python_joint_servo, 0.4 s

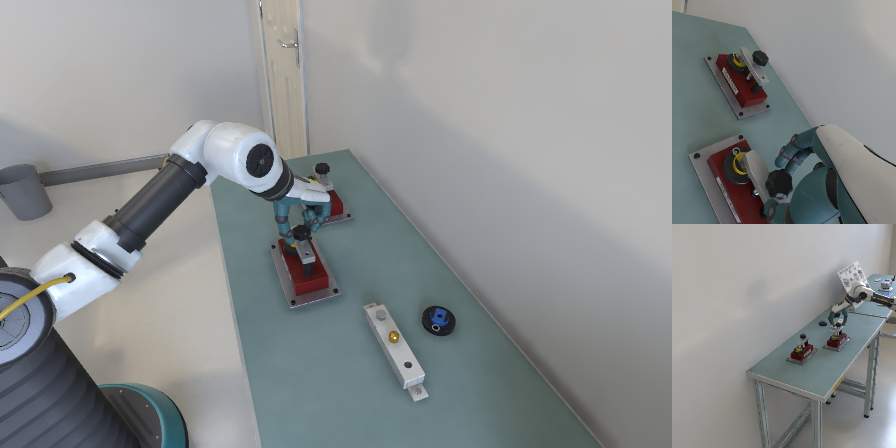R joints 17 35 95 32 -75 4, 515 -426 118, -1 -2 -100, 100 -3 -1, 36, tips 15 21 125, 24 72 125, 6 72 125, -10 40 66, -22 39 60. Torso joints 444. Base. Camera 147 -814 548, 61 50 -62, 64 -77 0
arm.servo_j([0.296, 0.603, 1.666, 0.553, -1.312, 0.077])
arm.gripper.move(0.036)
arm.move_thumb(0.015, 0.021, 0.125)
arm.move_index(0.024, 0.072, 0.125)
arm.move_middle(0.006, 0.072, 0.125)
arm.move_ring(-0.010, 0.040, 0.066)
arm.move_little(-0.022, 0.039, 0.060)
torso.move(0.444)
base.move(0.000, 0.000, 0.000)

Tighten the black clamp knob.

arm.servo_j([0.499, 0.688, 1.368, 1.122, -1.487, -0.849])
arm.move_little(-0.021, 0.039, 0.060)
